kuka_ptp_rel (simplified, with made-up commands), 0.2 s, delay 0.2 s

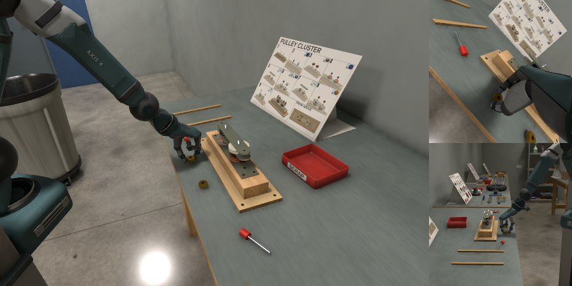R joints 50 18 131 -5 0, 375 -346 22, 0 1 -100, 64 -76 -1, 11, tips 15 29 124, 16 64 125, 6 45 63. Torso joints 580. Base. Camera -323 -593 505, 84 20 -51, 19 -98 -7

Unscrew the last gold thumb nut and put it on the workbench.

PTP_REL {A1 -0.06, A2 0.28, A3 -0.01, A4 -0.27, A5 0.05}
GRIP(0.0)
